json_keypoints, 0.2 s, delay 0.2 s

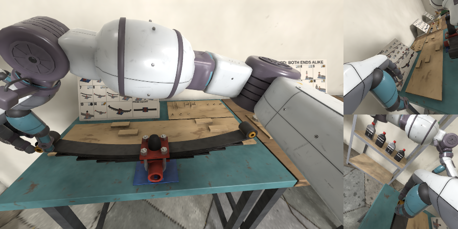R 534 311 155, 10 5 -99, 3 100 5, 8, tips 20 37 155, 23 77 157, 8 54 93. L 711 493 185, 17 -20 -97, -63 73 -26, 57, tips 21 -19 153, 30 -97 155, 6 -96 155. Base. Head -4 31. Camera 271 -6 391, 85 -6 -52, -7 -100 0
{"right": {"points": [521.7, 305.4, 273.8, 533.7, 296.8, 153.9, 534.5, 325.2, 155.3], "thumb": [20.5, 36.7, 155.0], "index": [23.2, 76.8, 157.0], "middle": [8.5, 54.3, 92.8]}, "left": {"points": [691.0, 516.7, 301.3, 687.2, 521.1, 175.4, 735.6, 464.8, 195.5], "thumb": [21.3, -19.0, 152.9], "index": [29.9, -96.7, 154.8], "middle": [5.8, -96.1, 154.7]}, "base": [0.0, 0.0, 0.000], "head": [-0.070, 0.542]}

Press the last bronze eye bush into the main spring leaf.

{"right": {"points": [518.9, 305.6, 270.8, 530.9, 301.1, 151.1, 531.4, 321.1, 152.1], "thumb": [21.5, 47.6, 152.9], "index": [24.7, 66.1, 154.2], "middle": [8.5, 54.3, 91.8]}, "left": {"points": [690.9, 517.2, 301.0, 687.3, 521.5, 175.2, 735.5, 465.3, 195.2], "thumb": [21.3, -19.3, 152.8], "index": [29.8, -96.6, 154.8], "middle": [5.8, -96.0, 154.7]}, "base": [-0.1, 0.1, 0.000]}
